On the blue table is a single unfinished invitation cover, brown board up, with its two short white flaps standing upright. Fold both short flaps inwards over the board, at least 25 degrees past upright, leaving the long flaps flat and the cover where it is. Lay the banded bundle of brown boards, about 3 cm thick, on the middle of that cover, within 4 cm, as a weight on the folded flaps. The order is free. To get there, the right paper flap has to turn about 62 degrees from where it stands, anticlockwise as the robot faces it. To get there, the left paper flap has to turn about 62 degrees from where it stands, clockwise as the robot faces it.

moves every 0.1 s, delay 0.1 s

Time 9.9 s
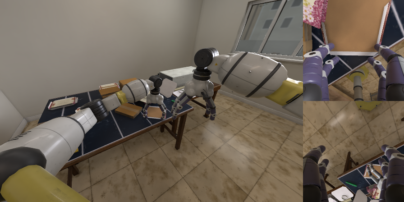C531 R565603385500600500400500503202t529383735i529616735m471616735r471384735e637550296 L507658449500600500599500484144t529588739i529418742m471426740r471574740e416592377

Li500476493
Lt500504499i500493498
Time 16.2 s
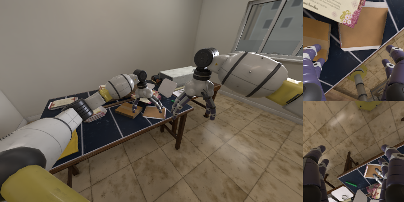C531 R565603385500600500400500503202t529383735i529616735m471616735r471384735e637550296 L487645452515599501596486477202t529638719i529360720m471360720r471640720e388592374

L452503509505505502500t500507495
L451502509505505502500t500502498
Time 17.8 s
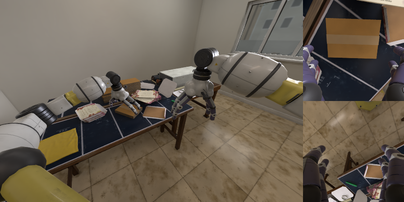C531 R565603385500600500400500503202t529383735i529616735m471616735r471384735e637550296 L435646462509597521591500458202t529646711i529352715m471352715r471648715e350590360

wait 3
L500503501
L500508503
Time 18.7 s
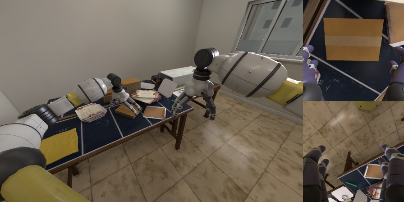C531 R565603385500600500400500503202t529383735i529616735m471616735r471384735e637550296 L435653465510598520590500457202t529646711i529352715m471352715r471648715e352592361

L501512505
L501506503
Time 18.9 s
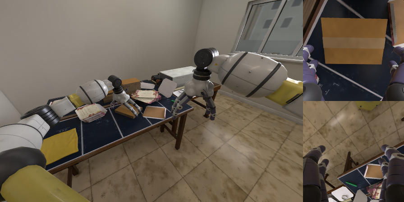C531 R565603385500600500400500503202t529383735i529616735m471616735r471384735e637550296 L435658467510598519590500456202t529646711i529352715m471352715r471648715e353593361

L500502501
L500501500
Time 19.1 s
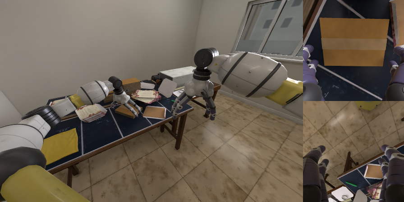C531 R565603385500600500400500503202t529383735i529616735m471616735r471384735e637550296 L435658467510598520590500457202t529646711i529352715m471352715r471648715e353594361

hold
hold
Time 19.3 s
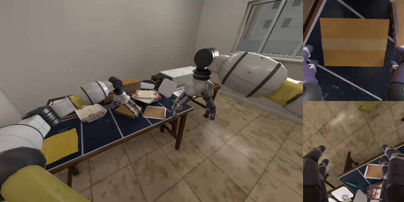C531 R565603385500600500400500503202t529383735i529616735m471616735r471384735e637550296 L435658467510597520590500457202t529646711i529352715m471352715r471648715e353594361

Lt500488511i500513508m500513507r500487507
L501501500
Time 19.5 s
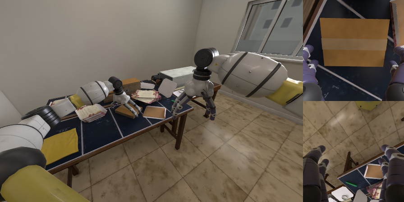C531 R565603385500600500400500503202t529383735i529616735m471616735r471384735e637550296 L435658467510597520590500457202t529644714i529355716m471355717r471645717e353594361

L501502500t500489510i500512507m500511507r500489507
L500502500t500490508i500512508m500512509r500488509
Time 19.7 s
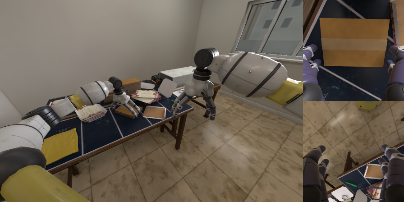C531 R565603385500600500400500503202t529383735i529616735m471616735r471384735e637550296 L436659467510597520590500457202t529635722i529364722m471364722r471636722e353594361

L500502499t500491507i500513509m500512509r500488509
Lt500490507i500512508m500514509r500486509
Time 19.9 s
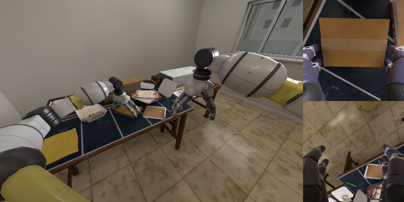C531 R565603385500600500400500503202t529383735i529616735m471616735r471384735e637550296 L436659467510597520590500457202t529629727i529371727m471371727r471631727e353594361

L500502500t500503498i500512508m500503502r500499500
Lt500498499i500507502m500511504r500489504
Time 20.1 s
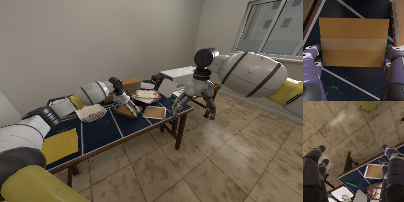C531 R565603385500600500400500503202t529383735i529616735m471616735r471384735e637550296 L436659467510597520590500457202t529628728i529374730m471371728r471630728e352594361

L500504500t500488504i500522507m500526509r500472510
Lt500475509i500536509m500540512r500455514
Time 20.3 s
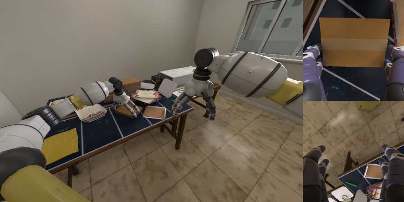C531 R565603385500600500400500503202t529383735i529616735m471616735r471384735e637550296 L436659467509597520590500457202t529628727i529375730m471373729r471630727e353594361

L501504500t500473509i500541510m500544512r500450514
Lm500544512
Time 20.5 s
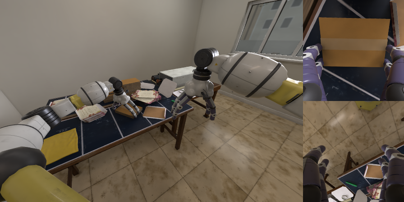C531 R565603385500600500400500503202t529383735i529616735m471616735r471384735e637550296 L436659467510597520590500457202t529627728i529376730m471374729r471628728e353594361

L500501500r500452513
L500497500501501500500m500544512
L500490500
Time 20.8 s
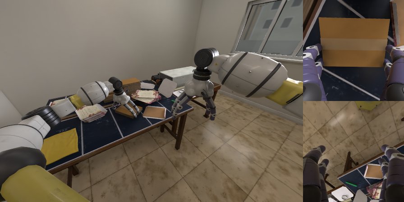C531 R565603385500600500400500503202t529383735i529616735m471616735r471384735e637550296 L436659467510597520590500456202t529627728i529376730m471374729r471628728e352594360

L500483500502500499500
L501480500
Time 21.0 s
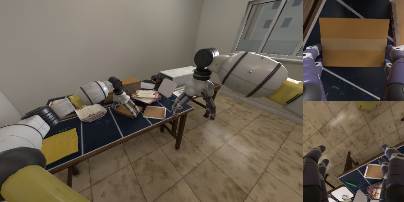C531 R565603385500600500400500503202t529383735i529616735m471616735r471384735e637550296 L436657467510597521590500456202t529627728i529376730m471374729r471628728e352593360

L500481499
hold
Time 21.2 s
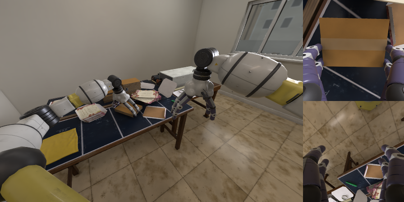C531 R565603385500600500400500503202t529383735i529616735m471616735r471384735e637550296 L436653467511597521590500456202t529627728i529376730m471374729r471628728e352592361

hold
L500498500
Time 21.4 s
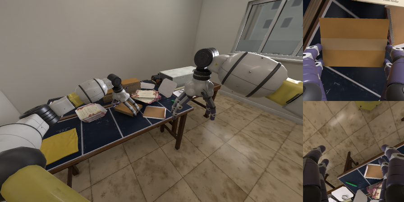C531 R565603385500600500400500503202t529383735i529616735m471616735r471384735e637550296 L436652467510597521590500456202t529627728i529376730m471374729r471628728e352592361

L500497500502500499500
hold
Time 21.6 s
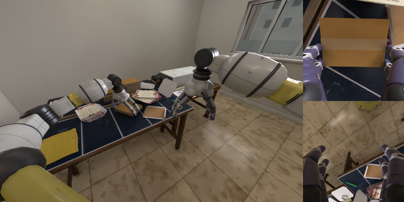C531 R565603385500600500400500503202t529383735i529616735m471616735r471384735e637550296 L436652467511597522590500456202t529627728i529376730m471374729r471628728e351592360

hold
L505498497
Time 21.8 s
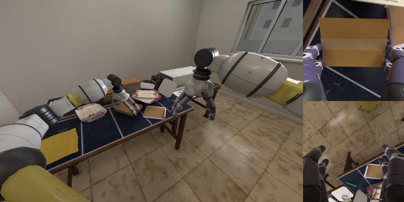C531 R565603385500600500400500503202t529383735i529616735m471616735r471384735e637550296 L436652467511597522590500456202t529627728i529376730m471374729r471628728e351592360

L512498494501499500500
L523497489501497500500e510507504
